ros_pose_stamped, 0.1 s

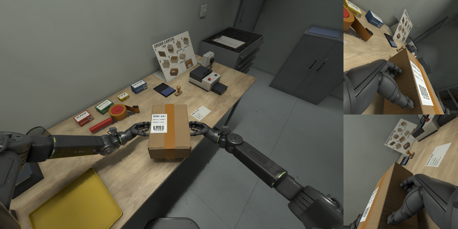R 523 -95 1008, -1 100 -1, 95 1 -31, 74, tips 10 -3 104, 17 83 105, 1 84 104, -10 84 102, -23 82 89. L 520 114 1009, 1 -100 0, -95 -1 31, 73, tips 9 1 105, 17 -82 105, 2 -86 104, -11 -83 102, -23 -82 89. Base. Head 0 49. Camera 134 1 1560, 66 0 -75, 0 -100 0
right_pose: {position: {x: 0.5230, y: -0.0946, z: 1.0080}, orientation: {x: -0.573, y: -0.419, z: -0.410, w: 0.572}}
right_gripper: {position: 0.0740}
right_thumb: {thumb_x: 0.0098, thumb_y: -0.0031, thumb_z: 0.1042}
right_index: {index_x: 0.0171, index_y: 0.0830, index_z: 0.1048}
right_middle: {middle_x: 0.0014, middle_y: 0.0840, middle_z: 0.1035}
right_ring: {ring_x: -0.0102, ring_y: 0.0835, ring_z: 0.1023}
right_little: {little_x: -0.0231, little_y: 0.0823, little_z: 0.0887}
left_pose: {position: {x: 0.5204, y: 0.1136, z: 1.0089}, orientation: {x: 0.575, y: -0.414, z: 0.417, w: 0.570}}
left_gripper: {position: 0.0728}
left_thumb: {thumb_x: 0.0091, thumb_y: 0.0014, thumb_z: 0.1048}
left_index: {index_x: 0.0174, index_y: -0.0815, index_z: 0.1054}
left_middle: {middle_x: 0.0019, middle_y: -0.0865, middle_z: 0.1042}
left_ring: {ring_x: -0.0109, ring_y: -0.0830, ring_z: 0.1022}
left_little: {little_x: -0.0233, little_y: -0.0821, little_z: 0.0889}
base: {forward: 0.0000, left: 0.0000, turn_left: 0.000}
head: {pan: -0.003, tilt: 0.849}

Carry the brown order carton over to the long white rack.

right_pose: {position: {x: 0.5199, y: -0.0821, z: 1.0114}, orientation: {x: -0.566, y: -0.422, z: -0.410, w: 0.577}}
right_gripper: {position: 0.0728}
right_thumb: {thumb_x: 0.0127, thumb_y: -0.0032, thumb_z: 0.1045}
right_index: {index_x: 0.0180, index_y: 0.0816, index_z: 0.1054}
right_middle: {middle_x: 0.0038, middle_y: 0.0824, middle_z: 0.1049}
right_ring: {ring_x: -0.0102, ring_y: 0.0834, ring_z: 0.1023}
right_little: {little_x: -0.0237, little_y: 0.0832, little_z: 0.0878}
left_pose: {position: {x: 0.5180, y: 0.1059, z: 1.0118}, orientation: {x: 0.568, y: -0.417, z: 0.417, w: 0.575}}
left_gripper: {position: 0.0739}
left_thumb: {thumb_x: 0.0122, thumb_y: 0.0034, thumb_z: 0.1047}
left_index: {index_x: 0.0175, index_y: -0.0826, index_z: 0.1053}
left_middle: {middle_x: 0.0036, middle_y: -0.0834, middle_z: 0.1054}
left_ring: {ring_x: -0.0109, ring_y: -0.0831, ring_z: 0.1022}
left_little: {little_x: -0.0231, little_y: -0.0825, little_z: 0.0889}
base: {forward: 0.0080, left: -0.0105, turn_left: -0.035}
